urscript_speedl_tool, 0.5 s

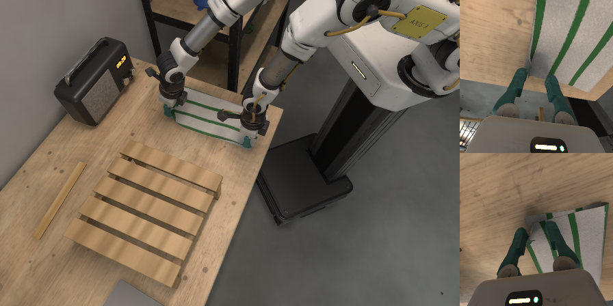R -165 734 551, -16 98 7, 41 0 91, 30. L 81 734 441, 0 100 0, 41 0 91, 30. Camera 771, 3 88 47, 100 -3 0

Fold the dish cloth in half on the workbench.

speedl(in_tool([0.006, 0.006, -0.083, 0.01, -0.02, -0.09]), a=5) # right
rq_move(149) # right
speedl(in_tool([-0.008, -0.012, -0.084, 0.00, 0.00, 0.00]), a=5) # left
rq_move(149) # left
